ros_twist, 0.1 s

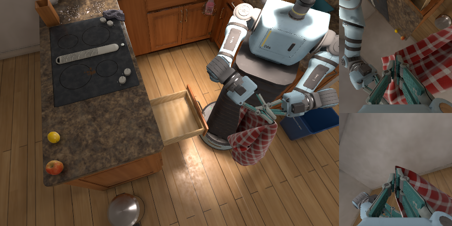R 556 13 1434, 34 92 -18, 68 -37 -63, 2. L 476 6 1331, 51 -82 -25, 47 51 -72, 3. Camera 923 -159 1970, -39 -20 -90, -45 89 0

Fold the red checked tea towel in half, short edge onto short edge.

right_twist: {linear: {x: 0.000, y: 0.000, z: 0.000}, angular: {x: 0.00, y: 0.00, z: 0.00}}
right_gripper: {position: 0.000}
left_twist: {linear: {x: -0.011, y: -0.007, z: -0.026}, angular: {x: -0.12, y: -0.06, z: 0.00}}
left_gripper: {position: 0.000}
